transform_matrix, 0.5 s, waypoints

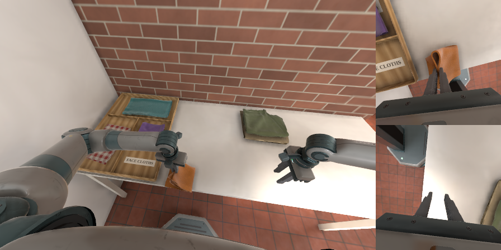R 409 -380 940, 0 0 -100, 100 0 0, 39. L 387 112 898, 0 -4 -100, -12 -99 4, 8. Base. Head 8 50. Camera 131 9 1577, 63 9 -77, 14 -99 0
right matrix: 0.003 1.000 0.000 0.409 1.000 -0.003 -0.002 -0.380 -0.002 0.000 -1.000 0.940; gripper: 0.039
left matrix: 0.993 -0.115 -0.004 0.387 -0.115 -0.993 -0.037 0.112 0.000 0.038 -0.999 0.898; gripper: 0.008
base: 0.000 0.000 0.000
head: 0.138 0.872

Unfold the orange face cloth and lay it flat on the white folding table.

right matrix: 0.003 1.000 0.000 0.409 1.000 -0.003 -0.002 -0.379 -0.002 0.000 -1.000 0.940
left matrix: 0.992 -0.128 -0.008 0.399 -0.129 -0.991 -0.048 0.103 -0.001 0.048 -0.999 0.988; gripper: 0.005
base: 0.001 0.000 0.000
head: 0.129 0.871
